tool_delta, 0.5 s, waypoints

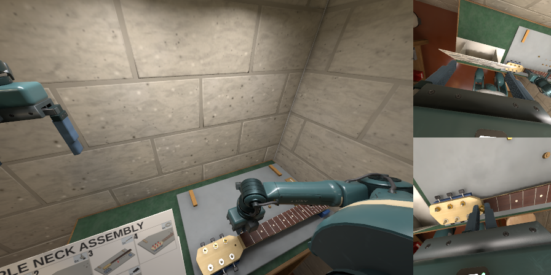R 123 541 244, -2 100 0, 94 2 34, 12. L -315 161 198, 0 100 0, 93 0 37, 110. Base. Head -22 32. Camera 650, 0 53 85, 100 0 0

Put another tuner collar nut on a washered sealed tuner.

R463393503500499403496 L500500500 B500500500
